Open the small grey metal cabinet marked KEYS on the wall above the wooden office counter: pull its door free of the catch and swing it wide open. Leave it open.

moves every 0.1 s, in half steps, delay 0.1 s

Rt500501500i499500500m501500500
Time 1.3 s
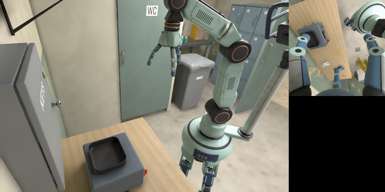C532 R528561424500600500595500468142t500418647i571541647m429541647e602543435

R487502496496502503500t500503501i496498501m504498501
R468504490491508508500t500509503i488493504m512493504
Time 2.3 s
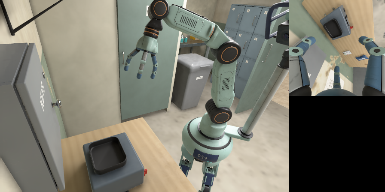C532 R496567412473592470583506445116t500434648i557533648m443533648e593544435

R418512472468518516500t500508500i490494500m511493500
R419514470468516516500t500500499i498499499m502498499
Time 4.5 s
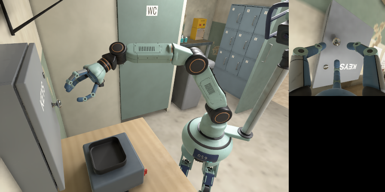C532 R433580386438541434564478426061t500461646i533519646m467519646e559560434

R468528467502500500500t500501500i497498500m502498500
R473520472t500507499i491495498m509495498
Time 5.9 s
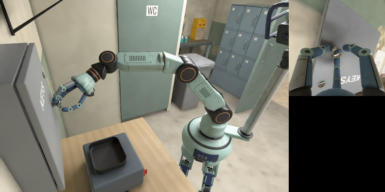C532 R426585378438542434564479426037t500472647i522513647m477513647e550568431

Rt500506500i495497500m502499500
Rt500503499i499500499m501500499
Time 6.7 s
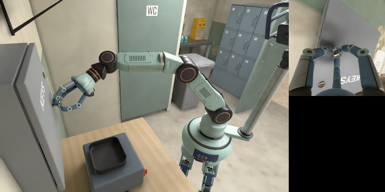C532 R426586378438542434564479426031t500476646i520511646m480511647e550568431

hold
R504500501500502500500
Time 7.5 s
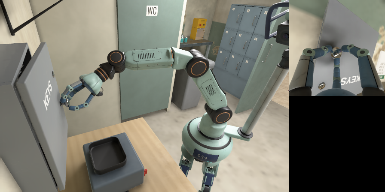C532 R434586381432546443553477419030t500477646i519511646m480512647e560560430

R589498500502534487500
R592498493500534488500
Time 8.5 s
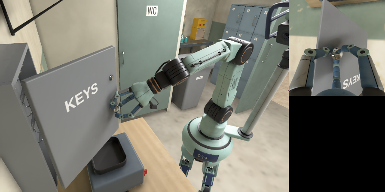C532 R482586371417555491488467406023t500481645i520511646m485507644e603543429

R572498440492538503500
R565498431494538503500
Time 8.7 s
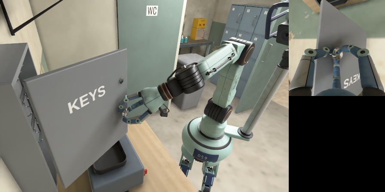C532 R489586367416555499478465409023t500481645i520512646m485508645e603543429

R559498422495536505500t500506497i485490492m510500496
R554498415493536507500t500507497i483489492m511500496
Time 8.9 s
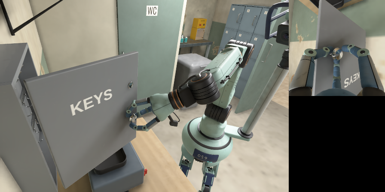C532 R497586357416554512464462415021t500481645i520511646m488508644e600546420

R549496410493538507500i481489490m507501497
R539494414495534507500m506501498
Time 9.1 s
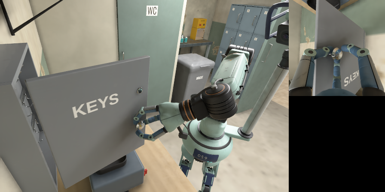C532 R503586348418552522453459422021t500481645i521509646m488507644e596550410

R529494424497528507500i481492491m506502498
R520494440497524507500
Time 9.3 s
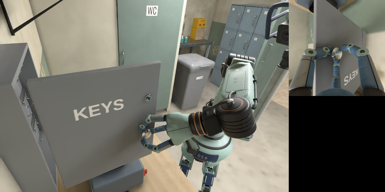C532 R506586339419551530446457428020t500482645i521508646m488506644e594556399

R510494453499520506500
R504496469499514506500
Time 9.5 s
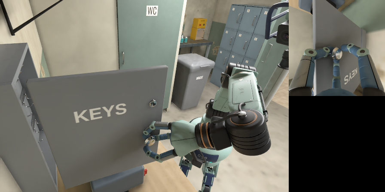C532 R508586335421550535442456432020t500482644i521508646m488505644e593559395

R503498481499508504500t501506497m507505498
R500498490
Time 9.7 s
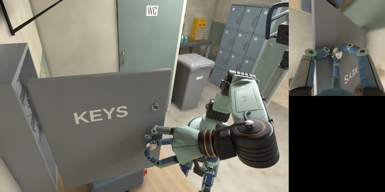C532 R508586332422549539439454435019t500482644i521508646m489506644e591565387

hold
R498498500t501505498i480493491m505504499
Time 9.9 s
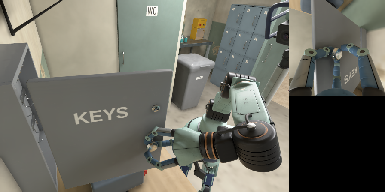C532 R508586331422549539439454435019t500483644i521508646m489507644e590566387

hold
Rt501504498i482493491m504502498
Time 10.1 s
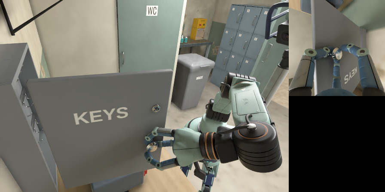C532 R509586331422549539439454435019t500483644i521508646m488507644e590566387

Rt501502499i491497496m503502499
R500496500t500499500i500500501m501500500
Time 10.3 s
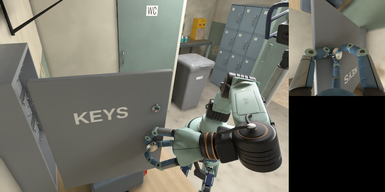C532 R508586331422549539439454435020t500483644i521508646m487506644e591566387

R504496497t500498500i502501500m499502500
R505496495t500496500i503502500m497503500
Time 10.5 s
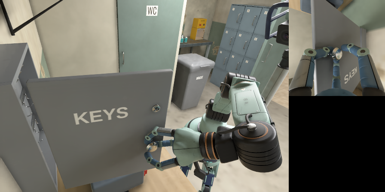C532 R509586331422549539440454435022t500481644i522509646m488506644e591566387

R515492491t500487501i509507500m485510501
R526486487t500483502i510509500m482511502
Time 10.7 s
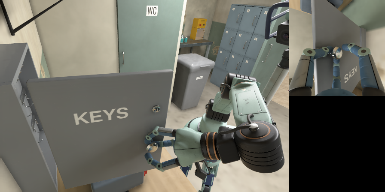C532 R510585330422548539440454435030t500477644i525511646m484509644e591566386

R544482486t500485502i509508500m484510502
R563480489t500488501i507506500m488507501
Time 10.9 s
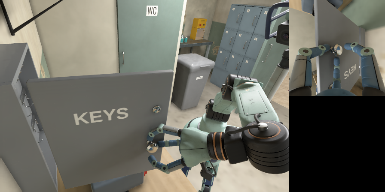C532 R515583328422548539440454435053t500465646i532517646m472516646e593566385

R581482498t500490500i508506500m490506500
R591486508t500486501i511507501m487507501
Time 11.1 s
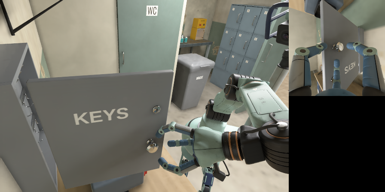C532 R523581328421548539440454435064t500459646i535520646m466519646e597564386

R581488512t500490500i509506500m490506500
R561492509t500482500i517510500m483510500
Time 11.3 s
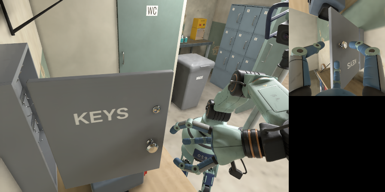C532 R533579329421548538440454435080t500451647i542524647m459523647e601561389

R533496504t500473500i523514500m476514500
R513498502t500472501i524514500m473516500
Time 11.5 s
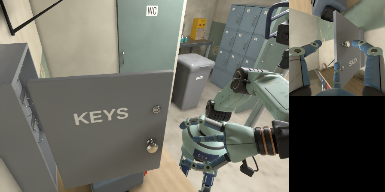C532 R537579330421548538440454435105t500439647i553530647m448530647e603560390

Rt500481500i518511499
Rt500491499
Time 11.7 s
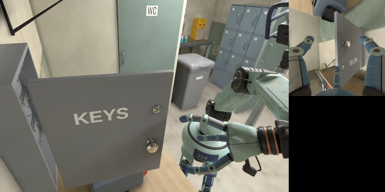C532 R537579330421548539440454435136t500424648i565538647m434538647e603560390

Rt500495499
Rt500497499
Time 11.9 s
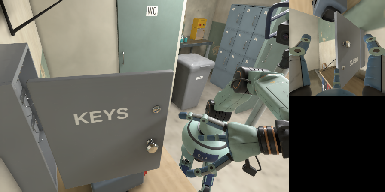C532 R537579330422548539440454435142t500419647i571541646m429541647e603560390

Rt500499500
Rt500501500
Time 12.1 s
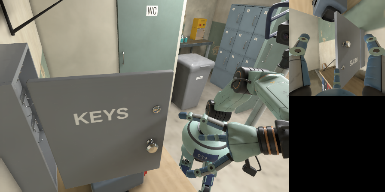C532 R537579330422548539439454435142t500417646i571541646m429541647e603560390

hold
hold
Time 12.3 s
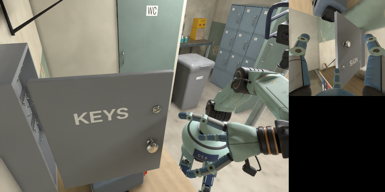C532 R537579330422548539439454435142t500418647i571541646m429541647e603560390

hold
hold
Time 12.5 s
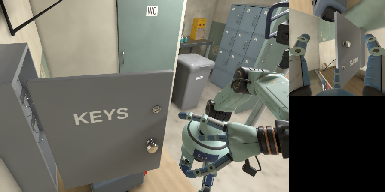C532 R537579330422548539439454435142t500418647i571541646m429541647e603560390

hold
hold
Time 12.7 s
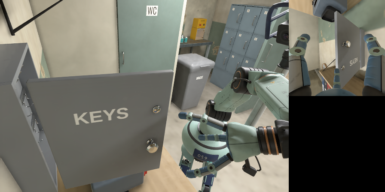C532 R537579330422548539439454435142t500418647i571541646m429541647e603560390

hold
hold
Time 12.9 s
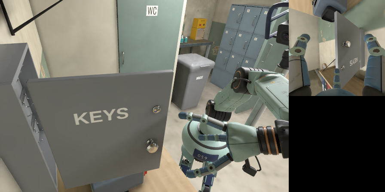C532 R537579330422548539439454435142t500418647i571541646m429541647e603560390

hold
hold
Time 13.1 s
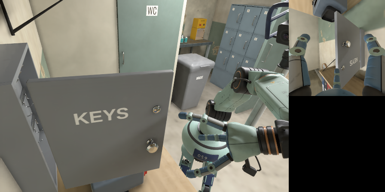C532 R537579330422548539439454435142t500418647i571541646m429541647e603560390

hold
hold
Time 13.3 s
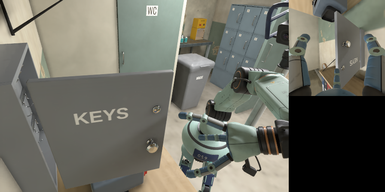C532 R537579330422548539439454435142t500418647i571541646m429541647e603560390

done
